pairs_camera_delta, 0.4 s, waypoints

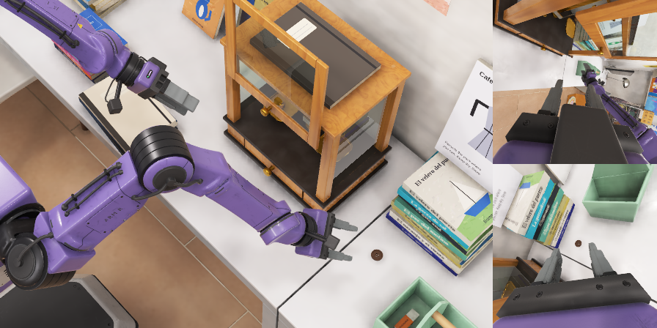R 211 166 1732, 74 25 62, -20 97 -14, 52. L -123 -121 1698, 81 50 31, 39 -6 -92, 45. Camera 1725, -1 -51 -86

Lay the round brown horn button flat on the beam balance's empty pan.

R: position x=+64 y=+26 z=+105 rotation rx=-22.4 ry=+8.7 rz=-24.3 | L: position x=+0 y=+0 z=+0 rotation rx=+0.0 ry=+0.0 rz=+0.1
